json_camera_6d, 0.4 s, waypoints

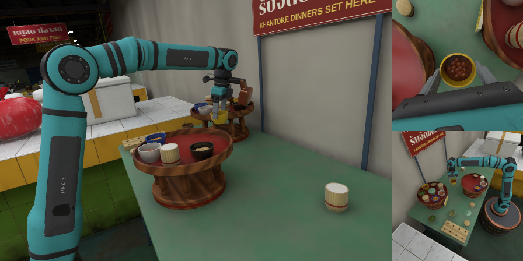R 99 -73 1002, -5 91 40, 46 -34 82, 77. Base. Camera 465, -13 -94 -31
{"arm": {"position": [0.099, -0.073, 1.002], "rotation": [-0.888, -0.226, 0.400, 0.457, -0.337, 0.823], "gripper": 0.077}, "base": [0.000, 0.000, 0.000]}

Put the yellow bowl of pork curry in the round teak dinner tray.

{"arm": {"position": [0.071, -0.090, 0.874], "rotation": [-0.970, -0.145, 0.193, 0.232, -0.338, 0.912], "gripper": 0.067}, "base": [0.000, 0.000, 0.000]}
